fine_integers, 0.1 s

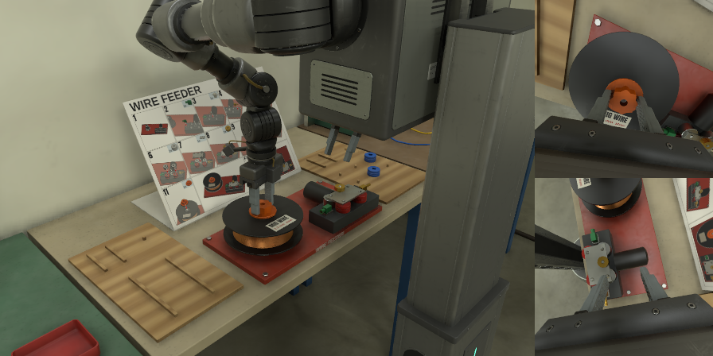R 366 -239 159, -1 45 -89, 100 2 0, 56. L 364 49 117, 0 0 -100, 17 -98 0, 45. Base. Camera -414 755 731, 65 -61 -46, -69 -73 -1
36627,-23873,15878,-19391,-19744,-4666,5555,36368,4856,11655,-31289,-2734,14,4460,0,0,0

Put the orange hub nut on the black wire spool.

36675,-23828,15884,-19391,-19743,-4655,5555,36313,4934,11351,-31305,-2532,15,3461,4,-3,-1
